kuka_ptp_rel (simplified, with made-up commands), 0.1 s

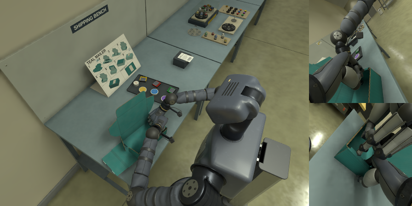R joints 14 49 -35 107 -117 52 133, 461 -206 19, 24 -7 -97, 30 95 0, 9, tips 13 37 123, 21 60 125, 4 61 124, -13 61 122, -27 61 109. L joints 42 13 -75 100 49 -41 -15, 391 -177 88, 15 -32 -93, -2 94 -33, 0, tips 22 -44 81, 17 -49 125, 6 -43 75, -10 -40 66, -22 -39 59. Torso joints 795. Base. Camera 107 454 1152, 30 -56 -77, -88 -47 -1

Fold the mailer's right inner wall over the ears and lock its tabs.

R: GRIP(8.0)
R: SET_index({index_x 0.1, index_y 1.1, index_z -1.3})
